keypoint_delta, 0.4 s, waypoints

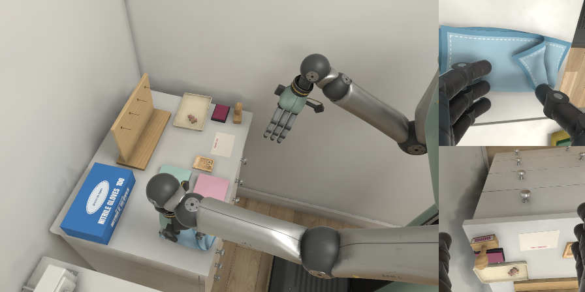R 218 788 683, -24 97 7, -26 0 -97, 126, tips 0 -75 145, 23 74 147, 0 74 147, -23 74 147. L -59 870 327, 18 98 -5, 95 -18 -26, 47, tips 0 34 145, 23 -30 147, 0 -31 147, -23 -30 147. Camera 1714, 3 81 59, 100 -4 0

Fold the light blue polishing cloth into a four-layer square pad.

R500500500 L488514499487502503526497492t500488500i500509500m500511500r500510500
